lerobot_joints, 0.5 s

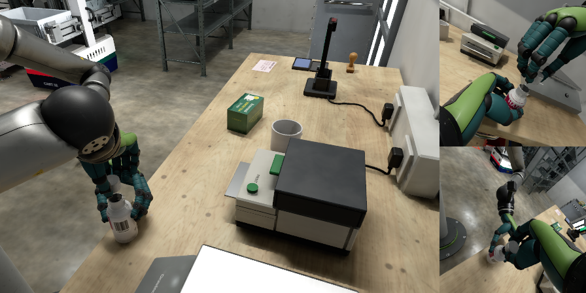R joints 85 13 -83 76 118 -76 -60, 489 84 142, -5 0 -100, -50 87 3, 21, tips 15 29 124, 20 66 126, 3 64 125, -12 60 121, -27 62 109. L joints 18 51 -52 126 -15 -41 135, 489 90 58, 41 -80 -43, -90 -43 -7, 37, tips 18 -21 124, 22 -72 126, 4 -73 126, -12 -70 121, -28 -65 110. Camera 804 -209 502, -28 75 -59, 94 34 -1
{"right_j1.pos": 84.6, "right_j2.pos": 12.6, "right_j3.pos": -82.9, "right_j4.pos": 75.7, "right_j5.pos": 117.7, "right_j6.pos": -75.8, "right_j7.pos": -59.8, "right_grip.pos": 22, "right_thumb_x.pos": 14.6, "right_thumb_y.pos": 29.0, "right_thumb_z.pos": 123.9, "right_index_x.pos": 20.1, "right_index_y.pos": 65.5, "right_index_z.pos": 125.5, "right_middle_x.pos": 3.4, "right_middle_y.pos": 64.4, "right_middle_z.pos": 124.9, "right_ring_x.pos": -12.5, "right_ring_y.pos": 59.7, "right_ring_z.pos": 121.1, "right_little_x.pos": -27.1, "right_little_y.pos": 61.9, "right_little_z.pos": 109.2, "left_j1.pos": 18.2, "left_j2.pos": 50.9, "left_j3.pos": -52.4, "left_j4.pos": 126.5, "left_j5.pos": -15.2, "left_j6.pos": -40.7, "left_j7.pos": 135.4, "left_grip.pos": 39, "left_thumb_x.pos": 18.3, "left_thumb_y.pos": -20.7, "left_thumb_z.pos": 124.2, "left_index_x.pos": 21.6, "left_index_y.pos": -72.4, "left_index_z.pos": 125.5, "left_middle_x.pos": 4.0, "left_middle_y.pos": -73.0, "left_middle_z.pos": 125.7, "left_ring_x.pos": -12.1, "left_ring_y.pos": -70.4, "left_ring_z.pos": 121.2, "left_little_x.pos": -27.9, "left_little_y.pos": -65.4, "left_little_z.pos": 109.6}

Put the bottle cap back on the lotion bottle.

{"right_j1.pos": 82.6, "right_j2.pos": 12.4, "right_j3.pos": -83.4, "right_j4.pos": 75.4, "right_j5.pos": 116.3, "right_j6.pos": -74.7, "right_j7.pos": -60.8, "right_grip.pos": 6, "right_thumb_x.pos": 17.9, "right_thumb_y.pos": 56.0, "right_thumb_z.pos": 113.9, "right_index_x.pos": 19.7, "right_index_y.pos": 43.2, "right_index_z.pos": 117.1, "right_middle_x.pos": 4.5, "right_middle_y.pos": 58.9, "right_middle_z.pos": 122.9, "right_ring_x.pos": -12.5, "right_ring_y.pos": 59.7, "right_ring_z.pos": 121.1, "right_little_x.pos": -27.0, "right_little_y.pos": 62.4, "right_little_z.pos": 109.3, "left_j1.pos": 18.0, "left_j2.pos": 50.8, "left_j3.pos": -52.5, "left_j4.pos": 126.3, "left_j5.pos": -15.2, "left_j6.pos": -40.7, "left_j7.pos": 135.5, "left_grip.pos": 23, "left_thumb_x.pos": 20.5, "left_thumb_y.pos": -66.0, "left_thumb_z.pos": 104.6, "left_index_x.pos": 20.2, "left_index_y.pos": -44.4, "left_index_z.pos": 116.3, "left_middle_x.pos": 4.3, "left_middle_y.pos": -57.7, "left_middle_z.pos": 120.5, "left_ring_x.pos": -12.2, "left_ring_y.pos": -65.7, "left_ring_z.pos": 120.3, "left_little_x.pos": -27.8, "left_little_y.pos": -66.1, "left_little_z.pos": 109.6}
